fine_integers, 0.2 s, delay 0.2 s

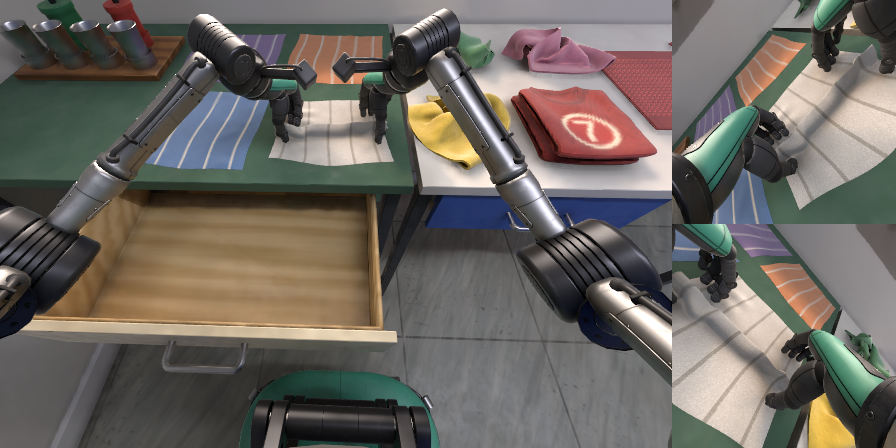R 667 -52 795, 1 0 -100, 96 27 1, 71, tips 15 4 125, 21 89 125, 3 89 126, -13 90 122, -28 92 108. L 648 120 795, 1 0 -100, -97 25 -1, 39, tips 15 -21 124, 21 -74 125, 4 -76 125, -13 -72 122, -27 -75 109. Base. Camera 198 3 1152, 52 3 -85, 4 -100 -1
66663,-5158,79521,18943,24978,106,7059,1529,365,12477,2122,8918,12550,348,8931,12563,-1259,8958,12153,-2774,9153,10838,64775,11954,79479,-19222,24757,-126,3928,1483,-2058,12390,2085,-7381,12515,400,-7590,12533,-1267,-7242,12162,-2747,-7467,10900,0,0,0

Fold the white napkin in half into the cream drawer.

66679,-5150,79463,18945,24981,106,7006,1522,418,12484,2137,8919,12549,410,8971,12545,-1255,8978,12152,-2757,9163,10832,64809,11958,79398,-19224,24760,-129,591,1661,-4347,11874,2086,-6023,12284,400,-6873,12429,-1267,-6709,12161,-2776,-6934,10905,11,6,3
